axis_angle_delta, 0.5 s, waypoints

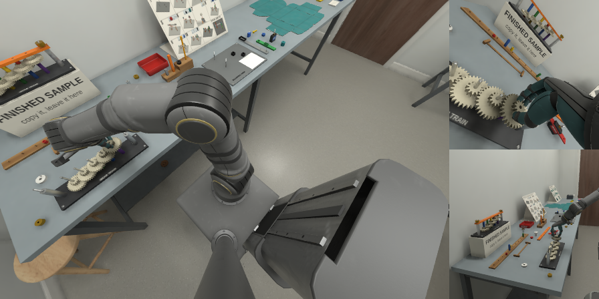R 450 210 93, 2 -2 -100, 98 -17 3, 18, tips 12 23 104, 20 53 105, 5 54 105. Base. Camera -18 114 551, 31 -32 -90, -72 -69 0

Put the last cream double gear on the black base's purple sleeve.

position: 0.0 0.0 -1.1; gripper: 0.3; thumb: 0.2 1.4 -0.4; index: -0.2 -0.8 -0.2; middle: 0.0 -0.7 -0.3
base: 0.0 0.0 0.0
